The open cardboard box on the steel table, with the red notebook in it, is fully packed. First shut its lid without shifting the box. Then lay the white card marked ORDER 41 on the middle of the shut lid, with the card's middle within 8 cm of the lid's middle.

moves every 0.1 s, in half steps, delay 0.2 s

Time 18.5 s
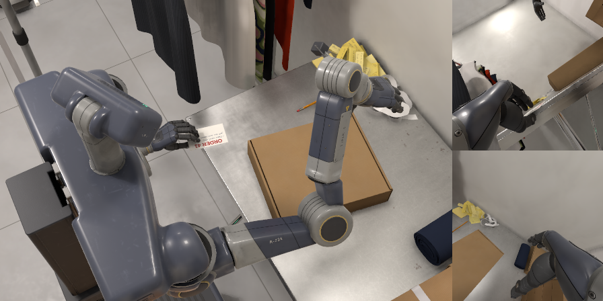C559 R572775442500600500588500548096t515488623i521606624m504606625r487607622l472604602e545784382 L466912511586546521455589490010t516469624i521444626m504443625r488443622l472441609e428859453

L506412501499498504500t500495500m500505500l500505500
L512404500499500504500t500495500
L510434500500500502500t500495500l501501500
L502476500
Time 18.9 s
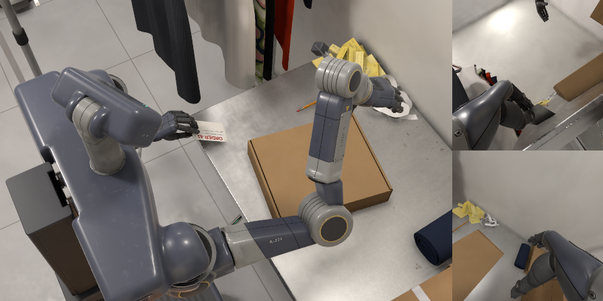C559 R572775442500600500588500548096t515488623i521606624m504606625r487607622l472604602e545784382 L467898511585549520453587489000t515464624i521449626m504449626r488448622l472447609e424859440

Lt501495498i500506498m500502499r500505500l500504500
L498500500t501491496i499509497m500504498l500504500
Lt501487495i499511496m500505498
L501496496t501486495i499509496r500503499
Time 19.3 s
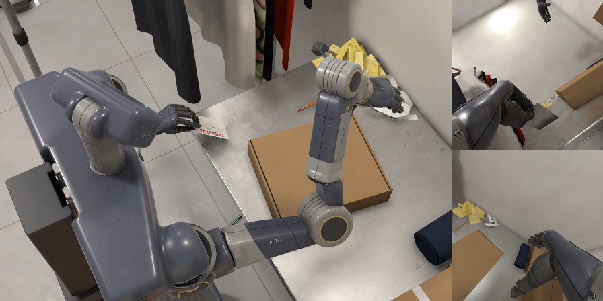C559 R572775442500600500588500548096t515488623i521606624m504606625r487607622l472604602e545784382 L468892512585549520452587489000t515462624i521450625m504450625r487452622l472450609e422858435

L513474494500502498500m501502499
L528448489500506498500
L540424483500508500500i499506498
L551418476500510500500
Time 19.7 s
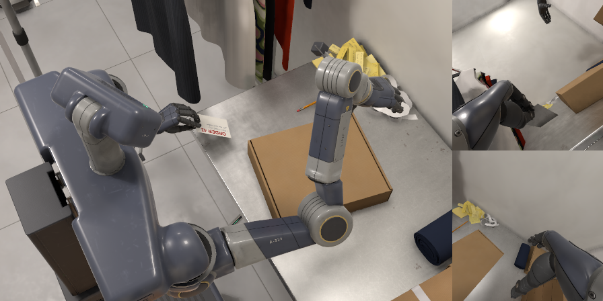C559 R571775442500600500588500548096t515488623i521606624m504606625r487607622l472604602e545784382 L471886511585549519453587490000t515463624i521452625m504451625r487453622l472451609e420858432

L568442471500512500500
L585474466500514500500
L598492462500516500500
L604496461500516500500
